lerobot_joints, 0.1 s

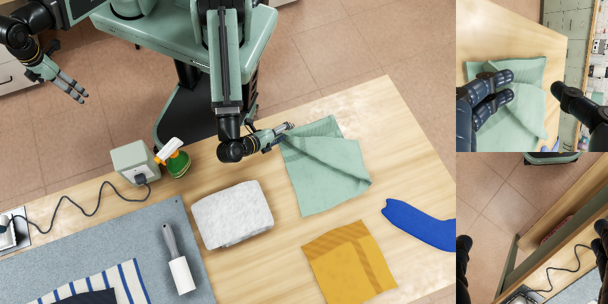R joints 0 113 3 0 -113 -90, 440 -170 1136, 0 0 -100, 0 100 0, 126, tips 0 -75 146, 12 74 147, -12 74 147. L joints 28 72 3 -51 -105 -66, 228 471 965, -73 47 -50, -35 37 86, 39, tips 0 29 145, 12 -27 147, -12 -27 147. Torso joints 707. Camera 700 507 2008, -30 -16 -94, -41 91 -2
{"right_j1.pos": 0.0, "right_j2.pos": 112.8, "right_j3.pos": 3.5, "right_j4.pos": 0.0, "right_j5.pos": -112.8, "right_j6.pos": -90.0, "right_grip.pos": 100, "right_thumb_x.pos": 0.0, "right_thumb_y.pos": -74.9, "right_thumb_z.pos": 145.6, "right_index_x.pos": 11.5, "right_index_y.pos": 73.6, "right_index_z.pos": 146.7, "right_middle_x.pos": -11.5, "right_middle_y.pos": 73.6, "right_middle_z.pos": 146.7, "left_j1.pos": 27.6, "left_j2.pos": 72.1, "left_j3.pos": 2.6, "left_j4.pos": -51.3, "left_j5.pos": -104.7, "left_j6.pos": -65.6, "left_grip.pos": 31, "left_thumb_x.pos": 0.0, "left_thumb_y.pos": 28.9, "left_thumb_z.pos": 145.5, "left_index_x.pos": 11.5, "left_index_y.pos": -27.5, "left_index_z.pos": 146.8, "left_middle_x.pos": -11.5, "left_middle_y.pos": -27.4, "left_middle_z.pos": 146.5, "t1.pos": 706.8}

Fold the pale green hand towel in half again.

{"right_j1.pos": 0.0, "right_j2.pos": 112.8, "right_j3.pos": 3.4, "right_j4.pos": 0.0, "right_j5.pos": -112.8, "right_j6.pos": -90.0, "right_grip.pos": 100, "right_thumb_x.pos": 0.0, "right_thumb_y.pos": -74.9, "right_thumb_z.pos": 145.6, "right_index_x.pos": 11.5, "right_index_y.pos": 73.6, "right_index_z.pos": 146.8, "right_middle_x.pos": -11.5, "right_middle_y.pos": 73.6, "right_middle_z.pos": 146.8, "left_j1.pos": 33.4, "left_j2.pos": 78.4, "left_j3.pos": 3.1, "left_j4.pos": -44.8, "left_j5.pos": -105.1, "left_j6.pos": -73.9, "left_grip.pos": 32, "left_thumb_x.pos": 0.0, "left_thumb_y.pos": 29.2, "left_thumb_z.pos": 145.4, "left_index_x.pos": 11.5, "left_index_y.pos": -28.0, "left_index_z.pos": 146.8, "left_middle_x.pos": -11.5, "left_middle_y.pos": -27.8, "left_middle_z.pos": 146.5, "t1.pos": 706.8}
